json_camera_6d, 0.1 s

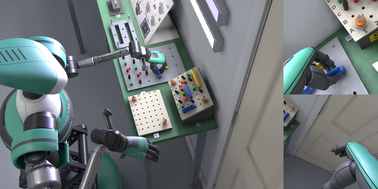R -11 211 1430, 5 54 84, 99 -14 4, 96, tips 15 -12 123, 21 106 124, 4 106 125, -13 107 122, -28 104 102. L 83 -117 2009, 5 55 84, -96 26 -11, 10, tips 15 -33 125, 24 -58 126, 6 -59 126, -10 -40 66, -22 -39 60. Base. Camera 1652, -4 -54 -84
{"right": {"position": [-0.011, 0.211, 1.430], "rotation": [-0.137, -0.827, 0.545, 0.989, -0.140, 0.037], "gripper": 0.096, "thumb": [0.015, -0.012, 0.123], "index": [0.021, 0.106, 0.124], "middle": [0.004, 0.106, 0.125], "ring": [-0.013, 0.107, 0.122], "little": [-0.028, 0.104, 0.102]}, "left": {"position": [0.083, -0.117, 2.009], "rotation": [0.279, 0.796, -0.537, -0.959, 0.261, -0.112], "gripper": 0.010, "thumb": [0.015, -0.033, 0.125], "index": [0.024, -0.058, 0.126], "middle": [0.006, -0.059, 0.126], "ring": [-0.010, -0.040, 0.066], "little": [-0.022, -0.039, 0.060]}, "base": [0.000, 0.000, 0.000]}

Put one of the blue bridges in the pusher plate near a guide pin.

{"right": {"position": [-0.011, 0.210, 1.430], "rotation": [-0.137, -0.827, 0.545, 0.989, -0.140, 0.037], "gripper": 0.096, "thumb": [0.015, -0.012, 0.123], "index": [0.021, 0.106, 0.124], "middle": [0.004, 0.106, 0.125], "ring": [-0.013, 0.107, 0.122], "little": [-0.028, 0.104, 0.102]}, "left": {"position": [0.083, -0.117, 2.009], "rotation": [0.280, 0.796, -0.537, -0.959, 0.261, -0.112], "gripper": 0.000, "thumb": [0.016, -0.044, 0.122], "index": [0.023, -0.056, 0.124], "middle": [0.006, -0.053, 0.123], "ring": [-0.010, -0.040, 0.064], "little": [-0.021, -0.039, 0.058]}, "base": [0.000, 0.000, 0.000]}
